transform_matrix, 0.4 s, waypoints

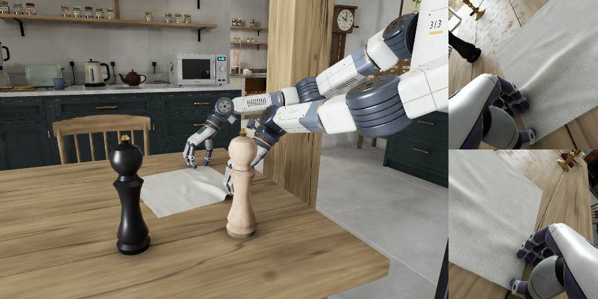R 655 -425 15, 1 0 -100, 94 35 1, 30, tips 14 24 124, 21 69 125, 4 70 125, -12 70 122, -27 72 109. L 554 -176 15, 0 -1 -100, -94 -34 0, 29, tips 15 -25 125, 21 -69 125, 4 -69 125, -12 -70 122, -28 -72 109. Base. Camera 710 629 365, -13 -95 -27, -99 13 0
right matrix: -0.349 0.937 0.011 0.655 0.937 0.349 0.002 -0.425 -0.001 0.011 -1.000 0.015; gripper: 0.030; thumb: 0.014 0.024 0.124; index: 0.021 0.069 0.125; middle: 0.004 0.070 0.125; ring: -0.012 0.070 0.122; little: -0.027 0.072 0.109
left matrix: 0.344 -0.939 0.004 0.554 -0.939 -0.344 -0.006 -0.176 0.007 -0.002 -1.000 0.015; gripper: 0.029; thumb: 0.015 -0.025 0.125; index: 0.021 -0.069 0.125; middle: 0.004 -0.069 0.125; ring: -0.012 -0.070 0.122; little: -0.028 -0.072 0.109
base: 0.000 0.000 0.000

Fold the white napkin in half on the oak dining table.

right matrix: -0.346 0.938 0.005 0.655 0.938 0.346 0.004 -0.426 0.002 0.006 -1.000 0.009; gripper: 0.015; thumb: 0.015 0.033 0.125; index: 0.021 0.059 0.126; middle: 0.004 0.061 0.125; ring: -0.012 0.061 0.122; little: -0.027 0.063 0.109
left matrix: 0.346 -0.938 0.004 0.554 -0.938 -0.346 0.000 -0.174 0.001 -0.004 -1.000 0.010; gripper: 0.014; thumb: 0.015 -0.033 0.125; index: 0.021 -0.059 0.126; middle: 0.004 -0.062 0.126; ring: -0.012 -0.061 0.122; little: -0.028 -0.063 0.109
base: 0.000 0.000 0.001
